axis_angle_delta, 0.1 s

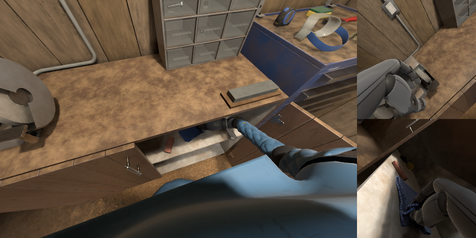R 480 -281 511, 41 39 -82, 12 87 48, 1, tips 17 38 123, 24 57 125, 6 55 125, -13 50 121. L 346 346 1135, -7 1 -100, -99 15 7, 34, tips 16 -22 123, 26 -72 125, 6 -72 124, -15 -73 121. Camera 177 -21 1213, 51 -16 -84, -31 -95 0

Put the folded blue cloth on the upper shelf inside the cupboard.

right position: -0.1 -0.2 -0.2; rotation: -0.92 0.34 -0.19 1.3; gripper: 0.0; thumb: 0.1 0.9 -0.3; index: -0.1 -0.7 -0.2; middle: 0.0 -0.3 -0.1; ring: 0.0 0.0 0.0
left position: 0.0 0.0 0.0; thumb: 0.0 0.0 0.0; index: 0.1 0.0 0.0; ring: 0.0 0.0 0.0
